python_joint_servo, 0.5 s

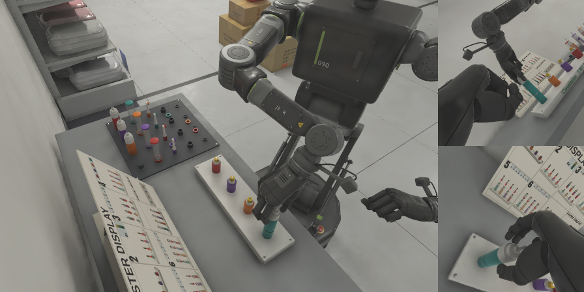R joints 89 -2 -95 75 51 -93 104, 539 65 135, 0 0 -100, 90 -44 0, 42, tips 15 18 125, 23 75 126, 7 75 125, -10 40 66, -21 39 59. L joints 13 82 -50 111 29 38 19, 388 250 117, 55 -57 -61, -25 58 -77, 0, tips 35 -65 102, 21 -42 64, 6 -40 64, -10 -38 59, -22 -37 55. Torso joints 276. Base. Camera 916 159 741, -57 -40 -72, -59 80 2
right.servo_j([1.546, -0.030, -1.654, 1.310, 0.885, -1.629, 1.810])
right.gripper.move(0.042)
right.move_thumb(0.015, 0.018, 0.125)
right.move_index(0.023, 0.075, 0.126)
right.move_middle(0.007, 0.075, 0.125)
right.move_ring(-0.010, 0.040, 0.066)
right.move_little(-0.021, 0.039, 0.059)
left.servo_j([0.225, 1.440, -0.878, 1.935, 0.505, 0.666, 0.330])
left.gripper.move(0.000)
left.move_thumb(0.035, -0.065, 0.102)
left.move_index(0.021, -0.042, 0.064)
left.move_middle(0.006, -0.040, 0.064)
left.move_ring(-0.010, -0.038, 0.059)
left.move_little(-0.022, -0.037, 0.055)
torso.move(0.276)
base.move(0.000, 0.000, 0.000)

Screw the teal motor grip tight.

right.servo_j([1.562, 0.247, -1.671, 1.510, 1.020, -1.000, 0.911])
right.move_thumb(0.015, 0.018, 0.124)
right.move_little(-0.021, 0.038, 0.059)
left.servo_j([0.224, 1.437, -0.879, 1.931, 0.503, 0.669, 0.331])
left.move_thumb(0.035, -0.065, 0.101)
torso.move(0.277)
